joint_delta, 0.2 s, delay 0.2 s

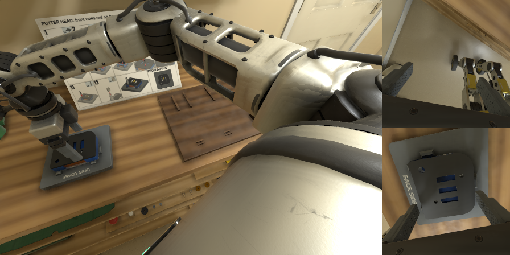R joints 92 6 -102 69 -84 80 -8, 495 12 65, 0 0 -100, 94 -33 0, 98. L joints 104 83 -79 124 -74 109 -140, 310 342 224, 0 0 -100, -7 -100 0, 110. Torso joints 412. Base. Head -44 51. Camera 95 -52 430, 46 -44 -78, -69 -72 0

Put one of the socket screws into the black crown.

R532684476744483476413490 L500500500500499499500500 B500500500 E501500
